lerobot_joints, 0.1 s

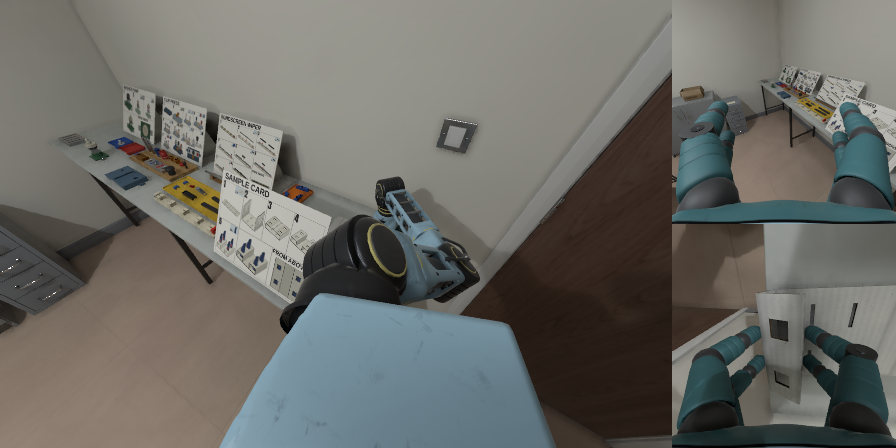R joints -48 23 75 87 -130 94 135, -8 -651 30, -5 2 -100, 93 -35 -6, 43, tips 19 -30 131, 19 29 131, -19 29 131, -19 -29 131. L joints 35 82 -9 134 -73 27 -96, 453 140 517, 62 -78 -7, -78 -62 -6, 112, tips 19 66 131, 19 -66 131, -19 -66 131, -19 66 131. Torso joints 757. Base. Head -80 44. Camera 65 -81 641, 13 -71 -70, -98 -18 0
{"right_j1.pos": -48.5, "right_j2.pos": 23.3, "right_j3.pos": 74.9, "right_j4.pos": 87.0, "right_j5.pos": -130.0, "right_j6.pos": 93.6, "right_j7.pos": 135.4, "right_grip.pos": 38, "right_thumb_x.pos": 18.9, "right_thumb_y.pos": -30.0, "right_thumb_z.pos": 131.0, "right_index_x.pos": 18.6, "right_index_y.pos": 28.8, "right_index_z.pos": 130.7, "right_middle_x.pos": -18.6, "right_middle_y.pos": 29.3, "right_middle_z.pos": 130.7, "right_ring_x.pos": -18.6, "right_ring_y.pos": -28.6, "right_ring_z.pos": 130.8, "left_j1.pos": 35.2, "left_j2.pos": 82.2, "left_j3.pos": -9.1, "left_j4.pos": 134.2, "left_j5.pos": -73.3, "left_j6.pos": 27.4, "left_j7.pos": -95.7, "left_grip.pos": 100, "left_thumb_x.pos": 18.6, "left_thumb_y.pos": 66.1, "left_thumb_z.pos": 131.1, "left_index_x.pos": 18.6, "left_index_y.pos": -66.1, "left_index_z.pos": 131.0, "left_middle_x.pos": -18.6, "left_middle_y.pos": -66.1, "left_middle_z.pos": 131.0, "left_ring_x.pos": -18.6, "left_ring_y.pos": 66.1, "left_ring_z.pos": 131.0, "t1.pos": 756.5, "forward.pos": 0.0, "left.pos": 0.0, "turn_left.pos": 0.0, "pan.pos": -79.9, "tilt.pos": 44.0}

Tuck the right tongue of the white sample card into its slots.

{"right_j1.pos": -48.5, "right_j2.pos": 23.3, "right_j3.pos": 74.9, "right_j4.pos": 86.9, "right_j5.pos": -130.0, "right_j6.pos": 93.7, "right_j7.pos": 135.5, "right_grip.pos": 41, "right_thumb_x.pos": 18.9, "right_thumb_y.pos": -32.0, "right_thumb_z.pos": 131.0, "right_index_x.pos": 18.6, "right_index_y.pos": 30.9, "right_index_z.pos": 130.2, "right_middle_x.pos": -18.6, "right_middle_y.pos": 30.9, "right_middle_z.pos": 130.5, "right_ring_x.pos": -18.6, "right_ring_y.pos": -30.6, "right_ring_z.pos": 130.8, "left_j1.pos": 35.3, "left_j2.pos": 82.2, "left_j3.pos": -9.2, "left_j4.pos": 134.2, "left_j5.pos": -73.3, "left_j6.pos": 27.4, "left_j7.pos": -95.7, "left_grip.pos": 100, "left_thumb_x.pos": 18.6, "left_thumb_y.pos": 66.1, "left_thumb_z.pos": 131.0, "left_index_x.pos": 18.6, "left_index_y.pos": -66.2, "left_index_z.pos": 131.0, "left_middle_x.pos": -18.6, "left_middle_y.pos": -66.2, "left_middle_z.pos": 131.0, "left_ring_x.pos": -18.6, "left_ring_y.pos": 66.2, "left_ring_z.pos": 131.0, "t1.pos": 756.5, "forward.pos": 0.0, "left.pos": 0.0, "turn_left.pos": 0.0, "pan.pos": -79.8, "tilt.pos": 44.0}
